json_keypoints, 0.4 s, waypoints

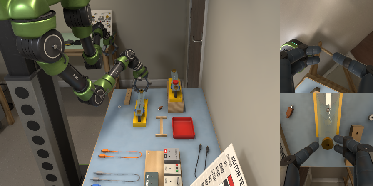R 376 286 102, 1 1 -100, -100 -10 -1, 30, tips 0 -24 146, 12 24 146, -12 23 147. L 100 759 142, 0 0 -100, 85 53 0, 22, tips 0 20 130, 12 -19 130, -12 -19 131. Base. Camera 499 -1005 851, -9 85 -51, 100 7 -5
{"right": {"points": [374.2, 284.1, 221.9, 400.8, 287.9, 102.2, 350.7, 283.1, 101.5], "thumb": [0.0, -24.1, 145.5], "index": [11.5, 23.6, 146.5], "middle": [-11.5, 23.2, 146.5]}, "left": {"points": [100.2, 759.4, 261.7, 118.0, 770.1, 141.6, 82.4, 747.9, 141.7], "thumb": [0.0, 20.2, 129.6], "index": [11.5, -18.6, 130.2], "middle": [-11.5, -19.0, 130.6]}, "base": [0.0, 0.0, 0.000]}

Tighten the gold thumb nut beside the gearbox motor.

{"right": {"points": [375.5, 285.0, 221.1, 398.5, 296.3, 101.2, 352.3, 275.3, 101.1], "thumb": [0.0, -24.2, 145.5], "index": [11.5, 23.7, 146.4], "middle": [-11.5, 23.8, 146.4]}, "left": {"points": [100.4, 759.4, 261.7, 118.4, 770.1, 141.7, 82.5, 747.8, 141.7], "thumb": [0.0, 20.3, 129.5], "index": [11.5, -18.7, 130.2], "middle": [-11.5, -19.1, 130.5]}}
